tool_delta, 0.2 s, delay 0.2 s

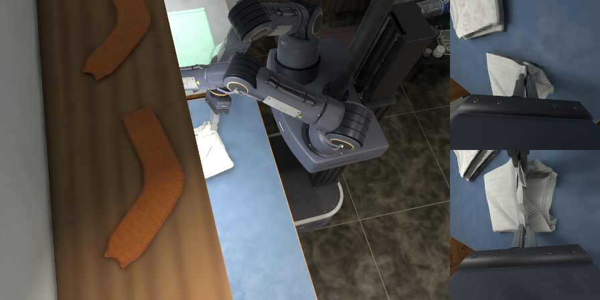R 50 1388 773, -11 84 -54, -33 48 81, 4. L -75 1388 723, 18 88 -44, -33 48 82, 4. Base. Camera 1450, 6 90 44, 100 -7 0

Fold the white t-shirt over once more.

R499514502503500501496 L499514502504500500499 B500500500
